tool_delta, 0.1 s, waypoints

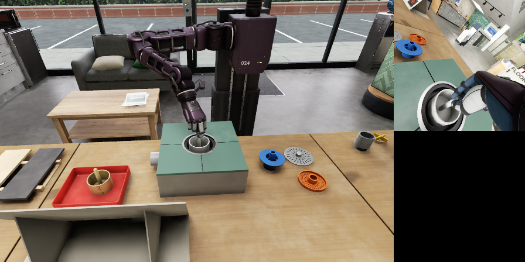R 4 424 596, 4 100 -3, 45 -5 -89, 3, tips 13 31 104, 20 43 105, 5 48 105, -8 36 47, -18 35 42. Base. Camera 567, -1 57 82, 100 1 0

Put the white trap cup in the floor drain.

R501500507500500500498t501510497i499496499m500492496r500500500l501499501 B500501500
